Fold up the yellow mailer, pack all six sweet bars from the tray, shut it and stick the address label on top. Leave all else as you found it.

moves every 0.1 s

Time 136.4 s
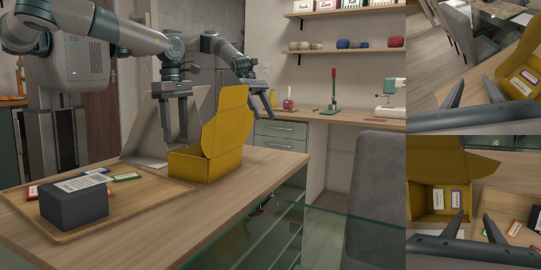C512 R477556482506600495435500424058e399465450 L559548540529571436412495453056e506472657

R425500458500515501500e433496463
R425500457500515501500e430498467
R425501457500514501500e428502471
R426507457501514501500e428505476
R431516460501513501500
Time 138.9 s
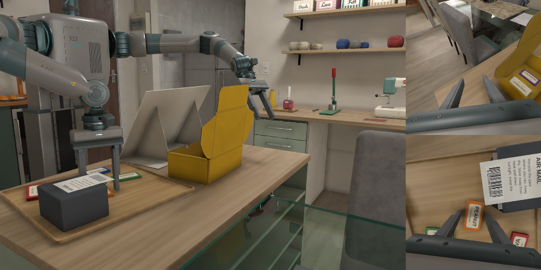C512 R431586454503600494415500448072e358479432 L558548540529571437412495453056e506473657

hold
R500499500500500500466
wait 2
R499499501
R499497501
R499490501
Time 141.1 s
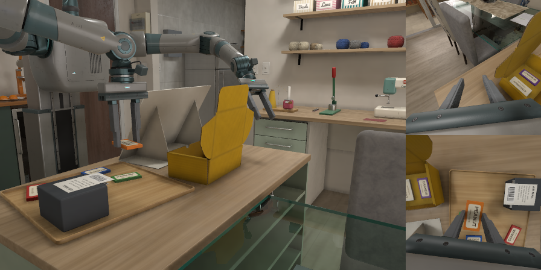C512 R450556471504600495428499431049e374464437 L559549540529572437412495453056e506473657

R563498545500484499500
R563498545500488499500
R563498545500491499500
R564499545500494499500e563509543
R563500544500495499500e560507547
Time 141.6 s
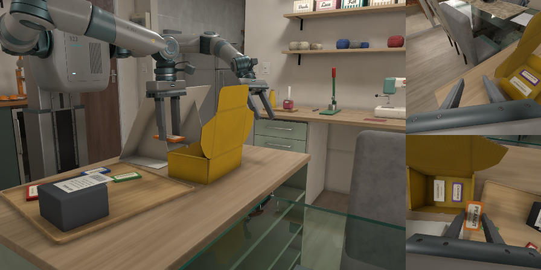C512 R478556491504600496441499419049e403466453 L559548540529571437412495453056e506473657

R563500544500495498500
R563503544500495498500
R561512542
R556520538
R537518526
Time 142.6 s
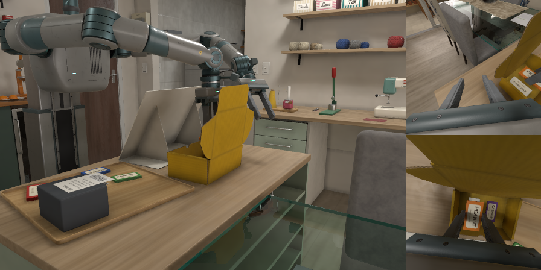C512 R510563513506600497446500416049e429475482 L558548540529571436412495453056e506473657

hold
R499525500e504515507
R498549500e507532511
R498562500e506539513
R499554500
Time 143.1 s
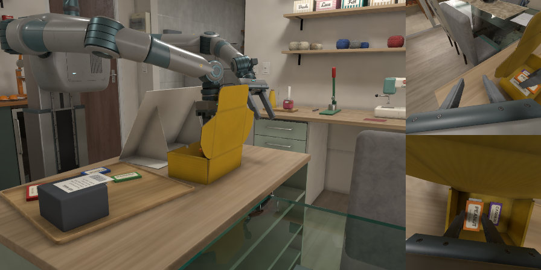C512 R510576514505600497446500416049e431483485 L559549541529571436412495453056e506473657

R499533500
hold
hold
hold
hold
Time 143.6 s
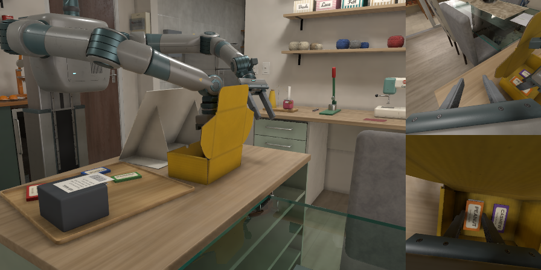C512 R510584514506600496446500416049e431488486 L559548541529571436412495453056e506473658

hold
hold
R498499500
R497499499
hold
hold
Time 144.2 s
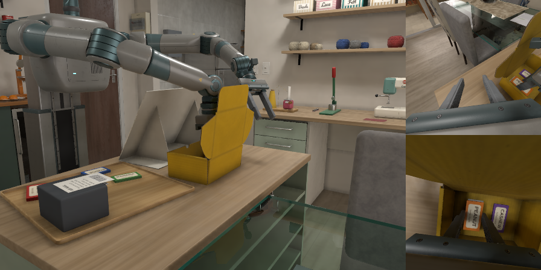C512 R510584513506600496446500416049e431488486 L559548541529571436412495453056e506473657

hold
hold
R499499500500500500514
R499499500500500500513
hold
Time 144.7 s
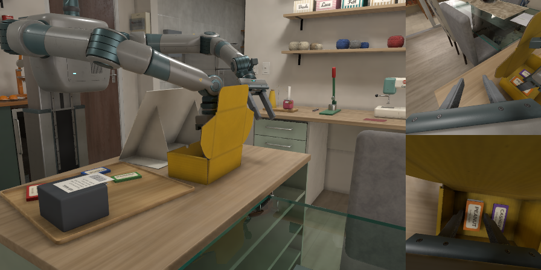C512 R510585513506600497446500416062e431488486 L559548540529571436412495453056e506473657

hold
R498484500
R498458500
R495434497e496461488
R487425492e490454481
R471437482500501500500e478457468
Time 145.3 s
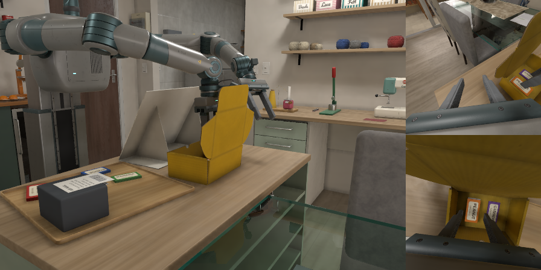C512 R508567512506600496446500416062e429477481 L559548540529571436412495453056e506473657

R453459470500502500500e466469455
R439481460500503501500e455480447
R432493454500504501500e448488445
R430498454501504501500e443492447
R429499454501504501500e439494450
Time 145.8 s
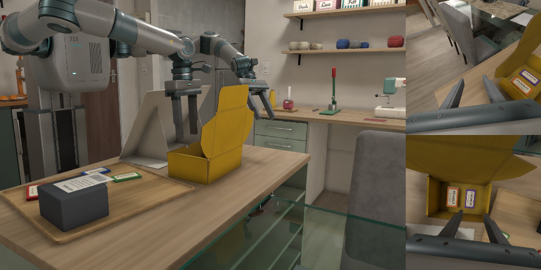C512 R488556498507600496443500418062e409465458 L559548540529571436412495453056e506473657

R428500456500505501500e439496456
R427500457500506501500e436497460
R426501460500507501500e433497464
R424501463501508501500
R423500466500510501500
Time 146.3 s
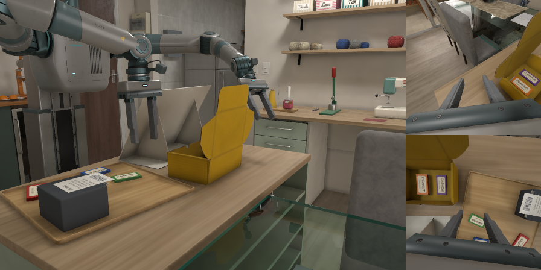C512 R458556479507600495437501423062e379463440 L559548540529571436412495453056e506473658

R421500469500512501500
R421500472500513501500
R420500473500513501500e422505487
R420501474500513501500e418505492
R420500474500513501500
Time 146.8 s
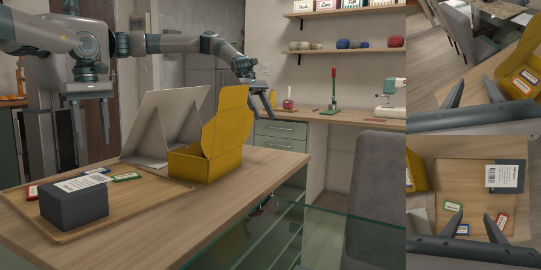C512 R421556464506600494423501437062e344465431 L558548540529571436412495453056e506473657

R421504474500513501500
R423510475500513501500
R436527479500511502500
R457549487500507501500
R478553494500504501500
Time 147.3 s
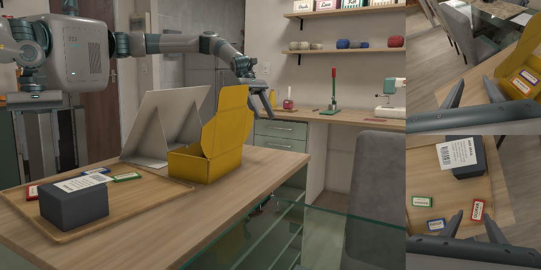C512 R393562454504600494413501450062e311474433 L558548540529571436412495453056e506473657

R491536498e504508500
R498514500
hold
hold
hold
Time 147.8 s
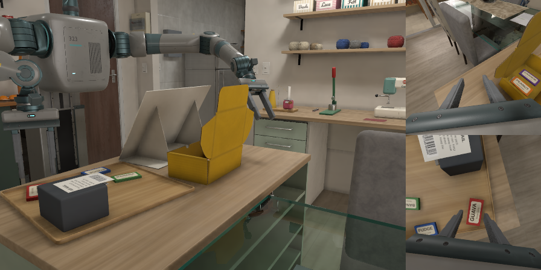C512 R389574453503600494412500452062e311476433 L558548540529572437412495453056e506473657

hold
hold
R501499501
hold
hold
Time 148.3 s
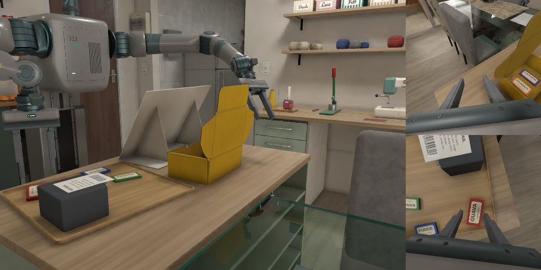C512 R390574453503600494412500452062e311476433 L558548540529572437412495453056e506473657

hold
R498515500500500500513
R496530499
R494536499e507516499
R496529499
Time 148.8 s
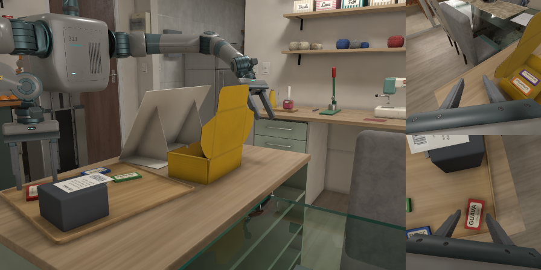C512 R389583453503600494412500452075e313478433 L558548540529572437412495453056e506473657

R497516500
hold
hold
hold
R500499501500500500465
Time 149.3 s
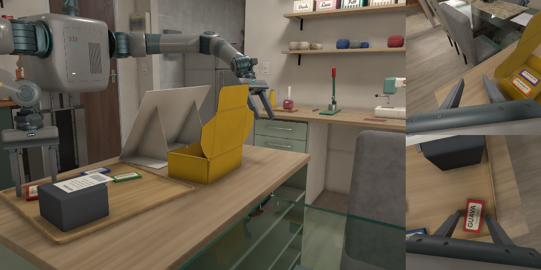C512 R388586452503600494412500452075e313481433 L558548540529572437412495453056e506473657

hold
hold
hold
R499498501
R499490501
R500481501
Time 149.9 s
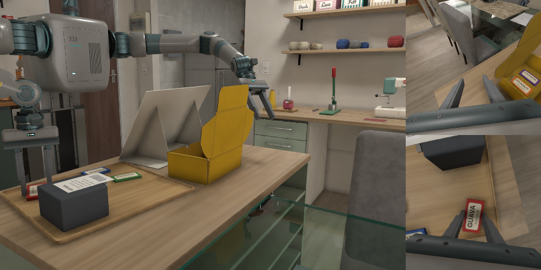C512 R388586452503600494412500452051e313481433 L558548540529572437412495453056e506473657

R500468501
R499463501
R499471501
R499484501
hold
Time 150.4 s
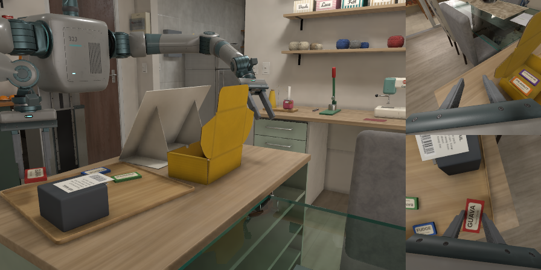C512 R388574452503600494412500452051e309478434 L558548540529571437412495453056e506473657

hold
hold
R504472502
R512448505500499500500
R533444513500495500500e533478493
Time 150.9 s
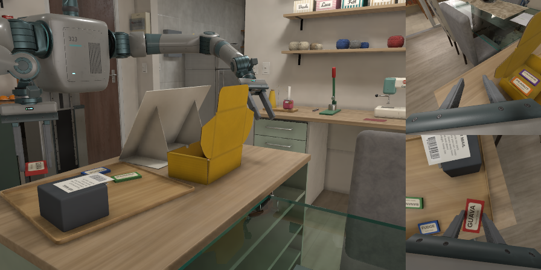C512 R390566453504600494412500452051e308476434 L558548540529572437412495453056e506473657

R554461522500492501500
R571481528500489501500
R578492530500489500500
R579498531500489499500
R578499532500489499500e592492506
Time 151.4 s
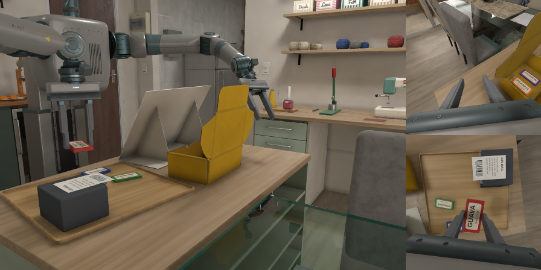C512 R415556462503600494419499441051e342468431 L559549540529572437412495453056e506473657

R578498532500488499500e589495512
R578499532500488499500e586497518
R579500531500488499500e581500523
R579500530500488498500e579502529
R579499530500488498500e575504533
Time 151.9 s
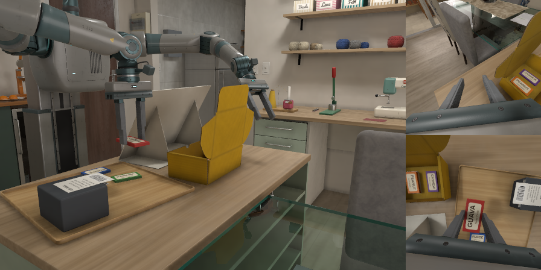C512 R453557478504600495432499427051e379466439 L559549540529572437412495453056e506473657

R579498530500489498500e572507537
R578499530500489499500e570508542
R577502530500489499500e567513546
R576512528500492498500e564519550
R570520526499495498500
